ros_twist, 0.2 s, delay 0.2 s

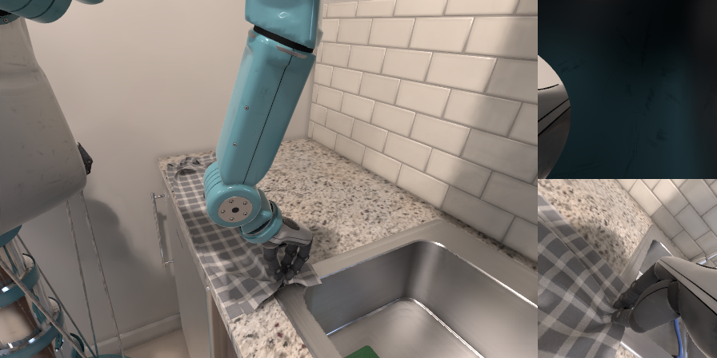R 136 -547 944, 0 0 -100, 71 -71 0, 0, tips 16 34 125, 22 48 125, 8 50 126. L 251 45 963, 14 -11 -98, -76 63 -18, 10, tips 15 -34 124, 21 -59 125, 4 -60 125. Camera -243 -619 1324, 85 25 -46, 30 -95 5

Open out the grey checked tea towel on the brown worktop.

right_twist: {linear: {x: 0.000, y: 0.000, z: 0.000}, angular: {x: 0.00, y: 0.00, z: 0.00}}
right_gripper: {position: 0.000}
right_thumb: {thumb_x: 0.000, thumb_y: 0.000, thumb_z: 0.000}
right_index: {index_x: 0.000, index_y: 0.000, index_z: 0.000}
right_middle: {middle_x: 0.000, middle_y: 0.000, middle_z: 0.000}
left_twist: {linear: {x: 0.000, y: 0.000, z: 0.000}, angular: {x: 0.00, y: 0.00, z: 0.00}}
left_gripper: {position: 0.010}
left_thumb: {thumb_x: 0.000, thumb_y: 0.000, thumb_z: 0.000}
left_index: {index_x: 0.000, index_y: 0.000, index_z: 0.000}
left_middle: {middle_x: 0.000, middle_y: 0.000, middle_z: 0.000}
